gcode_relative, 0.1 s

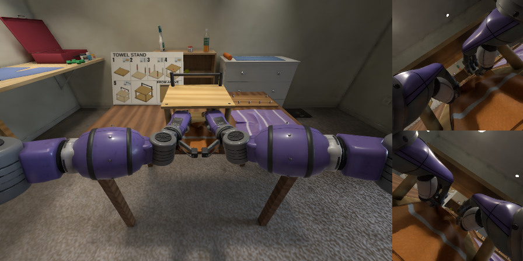R 712 -46 47, 68 14 -72, 69 20 70, 16, tips 18 63 116, 21 98 126, 4 90 125, -12 91 121. L 709 34 47, 69 -11 -71, -70 16 -70, 3, tips 16 -55 119, 20 -71 129, 4 -75 126, -11 -68 123. Base. Head 0 35. Camera 230 0 363, 82 0 -57, 0 -100 0

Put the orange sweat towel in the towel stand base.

T1 G91 G1 X-1.5 Y0.0 Z0.0 A0.0 B0.0 C0.0 S16.0
T2 G91 G1 X0.0 Y0.0 Z0.0 A0.0 B0.0 C0.0 S1.5
T2 M100 (middle) 0.0 -2.0 0.2
T2 M100 (ring) 0.4 -1.9 0.2
